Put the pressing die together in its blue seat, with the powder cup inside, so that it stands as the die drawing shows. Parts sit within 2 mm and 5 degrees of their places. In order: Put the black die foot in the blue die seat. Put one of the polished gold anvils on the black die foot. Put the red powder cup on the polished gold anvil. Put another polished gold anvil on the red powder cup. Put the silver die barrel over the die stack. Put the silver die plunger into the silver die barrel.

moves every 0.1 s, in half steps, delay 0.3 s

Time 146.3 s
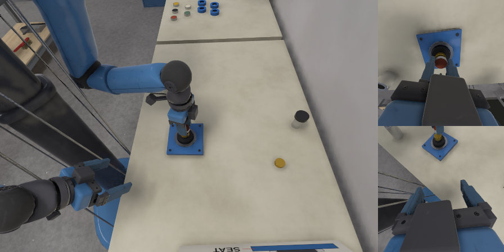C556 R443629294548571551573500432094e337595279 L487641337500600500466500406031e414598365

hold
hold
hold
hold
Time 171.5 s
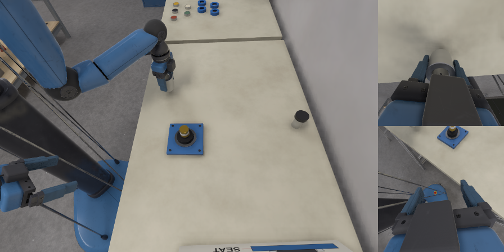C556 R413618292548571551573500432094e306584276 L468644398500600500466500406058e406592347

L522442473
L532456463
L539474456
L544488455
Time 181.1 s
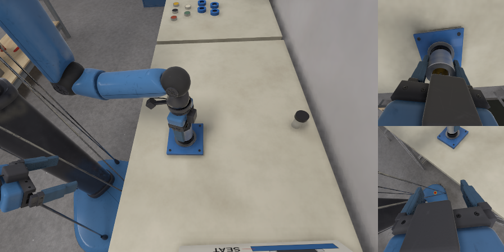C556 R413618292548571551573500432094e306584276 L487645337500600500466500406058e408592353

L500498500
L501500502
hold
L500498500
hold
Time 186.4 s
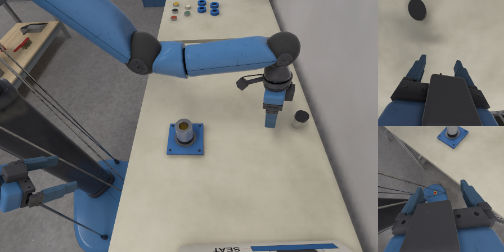C556 R413618292548571551573500432094e306584276 L557629339517598494466500406072e468572348

L514512505 B528544500
B527542500
B522534500
B514522500
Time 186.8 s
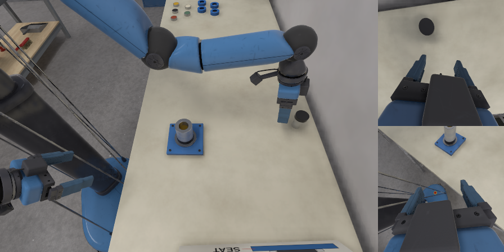C556 R429618297548571551573499432094e326584283 L574629344517598494466500406072e488573354

hold
hold
hold
hold
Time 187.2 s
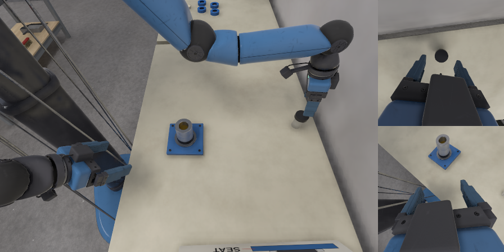C556 R446618302548571551573500432094e338584286 L591630349516599494466499406072e500572358

hold
hold
hold
hold
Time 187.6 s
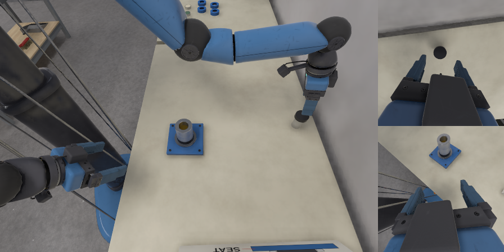C556 R443618301549571552573499432094e337584286 L587628348517598494466500406072e499572358

hold
hold
L500504500
L503516500
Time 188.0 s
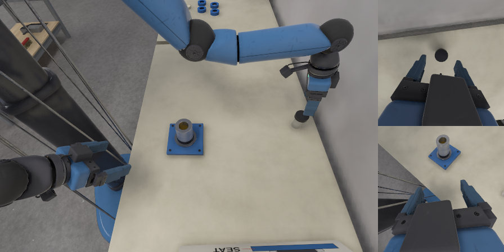C556 R445618302548571551573500432094e337584286 L589630349517598494466500406072e499572358

L503524498
L502528496
L500532497
L499536498
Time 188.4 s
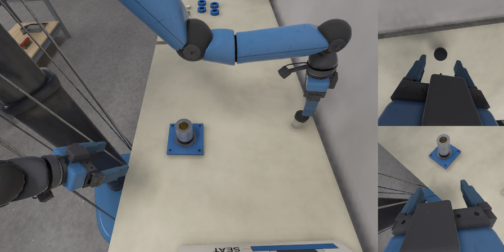C556 R444618302548571551573500432094e337584286 L589631348517598494466500406072e499572358

L500536500
L503536500
L504532499
L502524499
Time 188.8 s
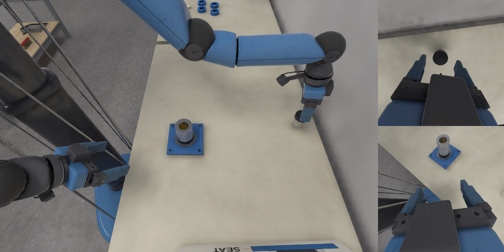C556 R444618302548571551573500432094e337584286 L589639348517598494466500406072e500571358

L499516498
L499510498
hold
L500500500
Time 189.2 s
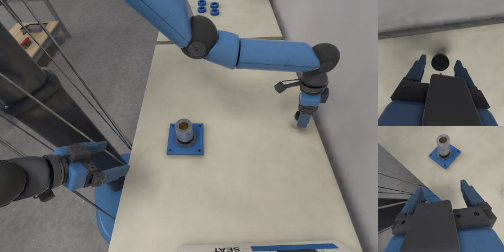C556 R444618302548571551573500432094e337584286 L589645348517598494466500406072e502570357

hold
hold
hold
hold
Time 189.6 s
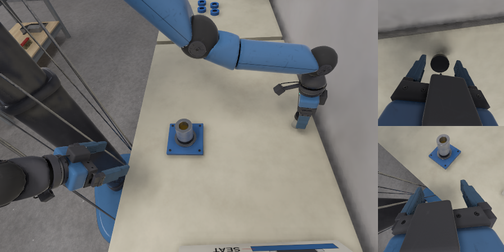C556 R444618302548571551573500432094e337584286 L589646347517598494466500406072e502570357

L501500502
hold
hold
hold
L501502502
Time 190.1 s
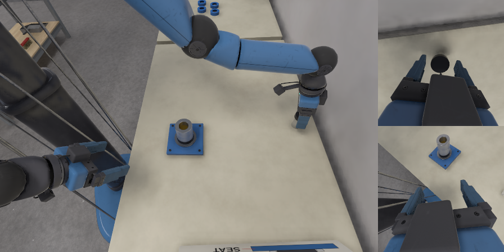C556 R444618302548571551573500432094e337584286 L589646348517598494466500406072e502570357

L501504502500500500460
L500502500500500500460
L500500500500500500460
hold
hold
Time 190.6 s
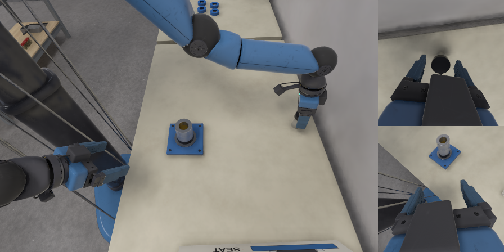C556 R444618302548571551573500432094e337584286 L590647348517598494466500406072e503569357

L500498500500500500460
L500498500500500500460
L500498500500500500490
L500498500500500500490
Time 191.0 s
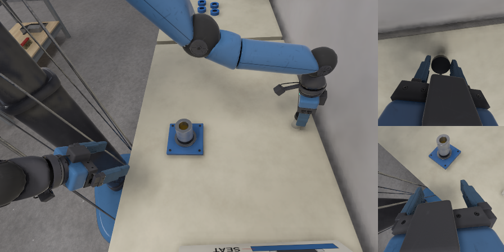C556 R444618302548571551573500432094e337584286 L590647348517598494466500406044e503569357

L500498500500500500490
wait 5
L500492500
L499484498
L500472500
L500466503
L500456503
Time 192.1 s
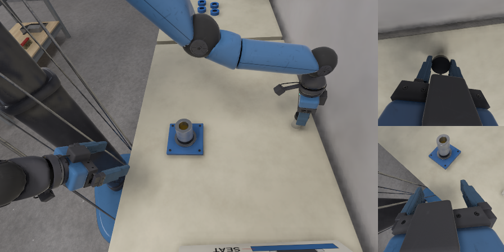C556 R444618302548571551573500432094e337584286 L590646348516598494466500406044e502570357

L498452501
L498448501
L496444501
L482440496
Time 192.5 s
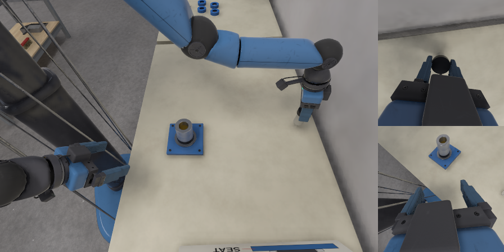C556 R444618302548571551573500432094e337584286 L590639348517598494466500406044e501571358

L463442488
L441456484
L427472482
L418484481
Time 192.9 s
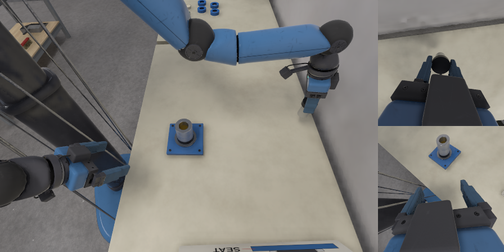C556 R444618302548571551573500432094e337584286 L587627348517598494466500406044e497574357

L417486480
L417488482
L418490487
L415492486
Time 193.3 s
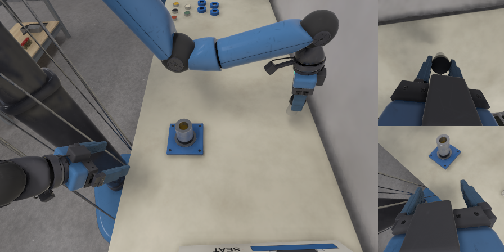C556 R444618302548571551573500432094e337584286 L571621344517598494466500406044e482583357

L414494482
L414494482
L415494484
L415492486
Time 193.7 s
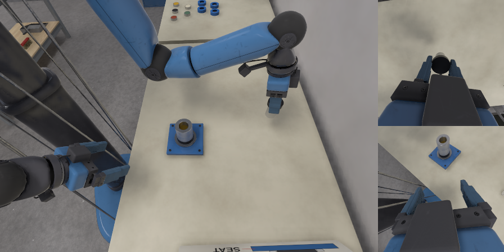C556 R444618302548571551573500432094e337584286 L553620341517598494466500406044e467589357

L415492486
L418492487
L420492487
L420492490
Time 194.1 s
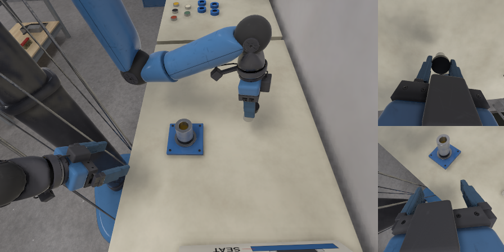C556 R444618302548571551573500432094e337584286 L535618338517598494466500406044e452591360

L418492491
L419492496
L420494500
L425496504
